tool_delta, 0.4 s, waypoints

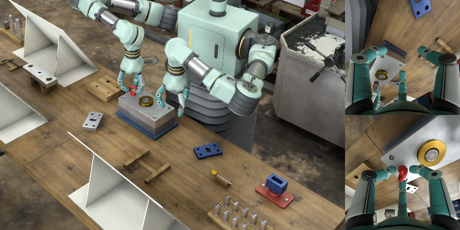R -148 1119 1552, -2 100 -1, -29 -2 -96, 34, tips 0 -24 147, 22 13 147, -21 13 147. L 19 1079 1388, 0 100 0, 35 0 -94, 76, tips 0 46 147, 40 -23 147, -40 -23 147. Camera 1243, 0 63 78, 100 -1 0

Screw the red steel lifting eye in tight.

R500501500500501522473t500512496i485492494m515491493 L500500500500501499499t500500500i500500499m500500500
